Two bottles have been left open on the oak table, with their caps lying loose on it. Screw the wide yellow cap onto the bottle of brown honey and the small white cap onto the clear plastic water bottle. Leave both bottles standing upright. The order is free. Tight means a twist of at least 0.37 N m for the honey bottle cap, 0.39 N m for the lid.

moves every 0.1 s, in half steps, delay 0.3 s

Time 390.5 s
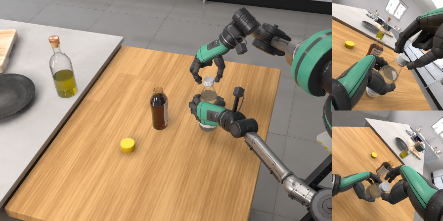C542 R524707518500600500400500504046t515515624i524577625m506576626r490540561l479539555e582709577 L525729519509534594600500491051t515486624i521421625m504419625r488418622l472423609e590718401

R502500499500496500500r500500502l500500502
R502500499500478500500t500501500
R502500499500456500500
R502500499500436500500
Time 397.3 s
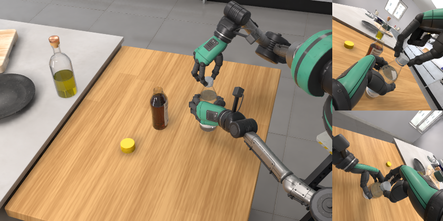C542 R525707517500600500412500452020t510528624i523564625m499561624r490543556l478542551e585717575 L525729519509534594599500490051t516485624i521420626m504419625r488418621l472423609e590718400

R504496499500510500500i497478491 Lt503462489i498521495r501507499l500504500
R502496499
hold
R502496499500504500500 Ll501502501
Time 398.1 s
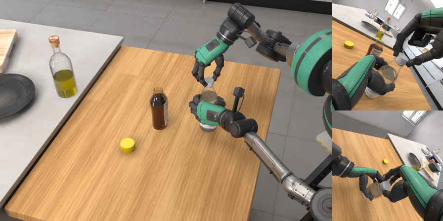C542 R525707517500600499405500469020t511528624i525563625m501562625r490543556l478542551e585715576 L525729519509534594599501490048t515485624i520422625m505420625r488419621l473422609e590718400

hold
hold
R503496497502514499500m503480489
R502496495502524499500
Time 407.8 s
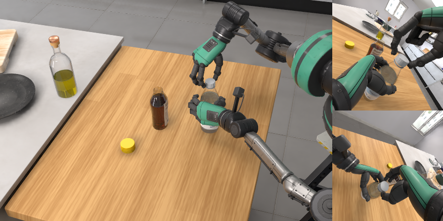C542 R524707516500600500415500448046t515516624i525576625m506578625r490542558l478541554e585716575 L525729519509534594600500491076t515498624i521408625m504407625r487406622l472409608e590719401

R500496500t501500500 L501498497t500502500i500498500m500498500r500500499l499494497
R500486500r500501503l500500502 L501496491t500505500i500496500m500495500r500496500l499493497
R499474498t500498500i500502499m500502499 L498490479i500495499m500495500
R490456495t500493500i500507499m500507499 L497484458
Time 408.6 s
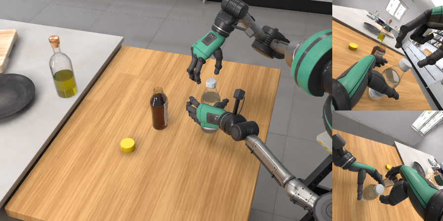C542 R521699515500600500414500449064t515507624i524586625m506586625r490540566l478539560e579708576 L524726510508534594600500491096t515511623i521396625m504396625r487395622l472397603e591715393

R404530469501510502500 L470496413500492500500t500488503i500507502m500502500
R406530468501510502500 L461508416499490498500t500499500i500501500m500500499
R407530470499510503500 L454516421500488500500t500495501i500503501m500502500e510468466
R405532470499512503500 L451524423500486500500t500490501i500505501m500503500e508474476
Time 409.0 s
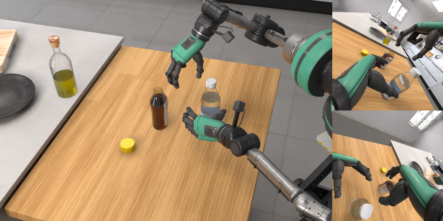C542 R502702509501600500411501455067t515506624i524588626m507588625r490540566l478539560e571695576 L519723491505534594600500495091t515504625i521401626m504397625r487398622l472399604e594708379

R405532470500512504500 L449524425500486500500t500504499i500498499m500502500e508484482
R406530468500510504500e453434456 L454522432500488500500i500496499e508502488
R406530468499510503500e449444445 L460520441500488500500e510514492
R408534467499510503500 L473516459500492500500
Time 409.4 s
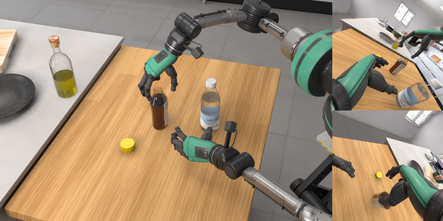C542 R482709502501600500407501462067t515506624i524588626m506588625r490540566l478539560e562678570 L508727474495534594600500505080t515498626i521405627m504400625r487399622l472399604e596702373

R414540471499510503500 L484508474500494500500
R441564480499510503500 L493504488
R470586490499510503500
R489590500
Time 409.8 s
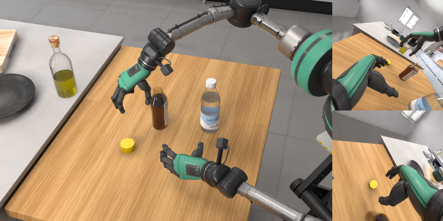C542 R462716495501600500405501469067t515506624i524588626m506588625r490540566l478539560e551667556 L501730464489534593599500512092t515507625i521400626m504400625r487399622l472399604e597705371

R498580501
R502558499501502502500
R503536501
R501518502
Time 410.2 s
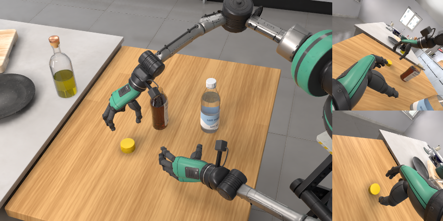C542 R458734494501600500404501473067t515506624i524588626m506588625r490540566l478539560e547669552 L501731464488534593599500512092t515507625i521400626m504400625r487399622l472399604e597705371

hold
hold
L500500500
hold
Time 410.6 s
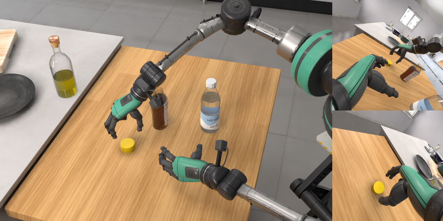C542 R458739494500600500403500474067t515506624i524588626m506588625r490540566l478539560e546670552 L501731464488534593599500512092t515507625i521400626m504400625r487399622l472399604e597705371

hold
R501508497
R500518494
R497530493
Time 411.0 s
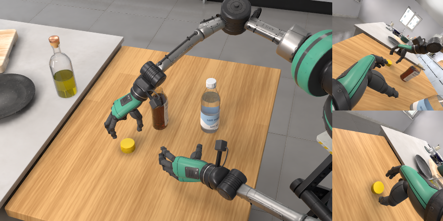C542 R458739494500600500403500474067t515506624i524588626m506588625r490540566l478539560e546670552 L501731464488534593599500512092t515507625i521400626m504400625r487399622l472399604e597705371

R497540493
R498542494e492500486
R501540497e493500488
R501530497e494502490
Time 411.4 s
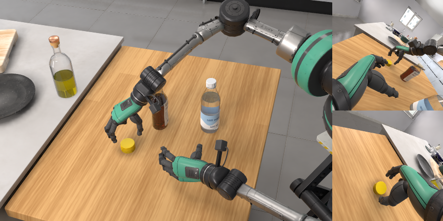C542 R457745493500600500403500474067t515506624i524588626m506588625r490540566l478539560e545671549 L501731464488534593599500512092t515507625i521400626m504400625r487399622l472399604e597705371

R500520500e497498493
R500510500e498496494
Re499498498
hold
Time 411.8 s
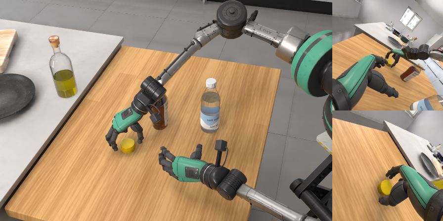C542 R457753493501600500403501474067t515506624i524588626m506588625r490540566l478539560e543671547 L501731464488534593599500512092t515507625i521400626m504400625r487399622l472399604e597705371

Rt500505500i500498500m500497500
Rt500507500i500496500m500495500
Ri500496500m500495500
Rt500505500i500496500m500495500
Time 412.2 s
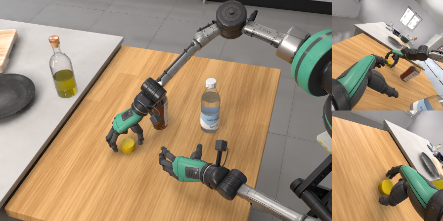C542 R457753492500600500403500474066t515507624i524587626m506587625r490540566l478539560e543671547 L501731464488534593599500512092t515507625i521400626m504400625r487399622l472399604e597705371

Rt500504500i500495500m500495500
Rt500504500i500495500m500495500
Rt500504500i500495500m500495500
Ri500495500m500495500
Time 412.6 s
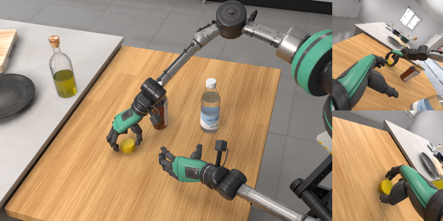C542 R457753492500600500403500474052t515514624i524582626m506581625r490540566l478539560e543671547 L501731464488534593599500512092t515507625i521400626m504400625r487399622l472399604e597705371

Rt500503500i500495500m500495500
Rt500499500i500495500m500499500
Ri500494500
Ri500494500
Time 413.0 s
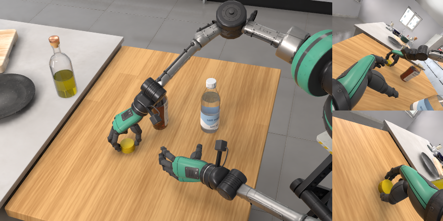C542 R457753492500600500403500474044t515517624i524575626m506576626r490540566l478539560e543671547 L501731464488534593599500512092t515507625i521400626m504400625r487399622l472399604e597705371

Ri500494500
Rt500506499i500498499m500497499
Rt501513499i499497499m500494499r500500497l501500497
R500498500t501518497i499495498m500493498
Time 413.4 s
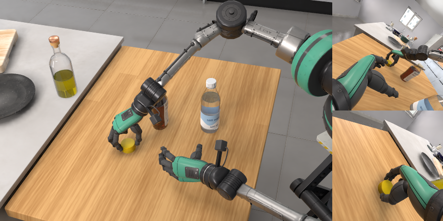C542 R457753492500600500403500474043t515515624i524570626m506575626r490540566l478539560e543671547 L501731464488534593599500512092t515507625i521400626m504400625r487399622l472399604e597705371

R500486500t501515498i499493498r500500497
R500470500500498500500t501509499i499495499m500495499r500500497l501500497
R503448501500496500500
R501426502500490500500r500500497
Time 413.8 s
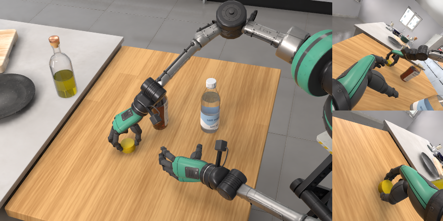C542 R457752492500600500403500474040t515518624i524570625m506574625r490540563l479539557e543671547 L501731464488534593599500512092t515507625i521400626m504400625r487399622l472399604e597705371

R503418501500478500500r500500497l500500498
R503422501500468500500
R507432508499464498500
R515442516499464498500t500512498i500494499m500494498r500501498l500501498
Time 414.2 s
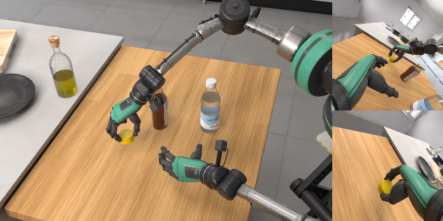C542 R457738492500600500406500466040t515517624i524571625m506574625r490540560l479539554e546668551 L501731464488534593599500512092t515507625i521400626m504400625r487399622l472399604e597705371

R525450527500464500500t500510499i500495499m500495499
R535456536500464500500t500512498i499494499m500495498
R540462542499462498500t501513498m500494498r499501499l500501499
R543464543501462497500t501514498i499493499
